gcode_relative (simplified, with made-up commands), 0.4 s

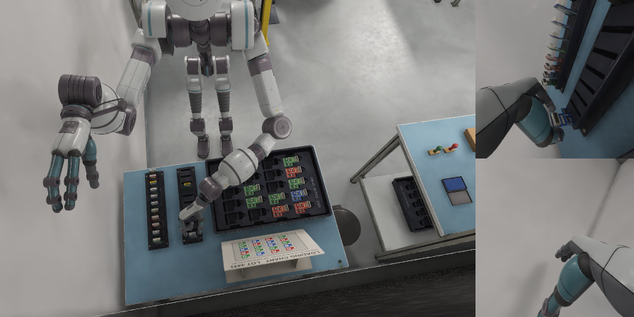R 930 -233 904, 81 0 -59, 59 -1 81, 119, tips 21 -14 152, 30 130 154, 6 130 154. L 883 -77 90, 71 9 -69, -11 99 1, 26, tips 21 -26 153, 22 -90 155, 9 -54 93. Base. Camera 1155 101 1582, -40 3 -92, 5 100 2

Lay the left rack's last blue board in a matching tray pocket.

T2 G91 G1 X1.4 Y0.5 Z-1.5 A0.0 B0.0 C0.0 S17.4
T2 M100 (thumb) 0.0 -4.9 0.0
T2 M100 (index) 1.2 6.7 0.1
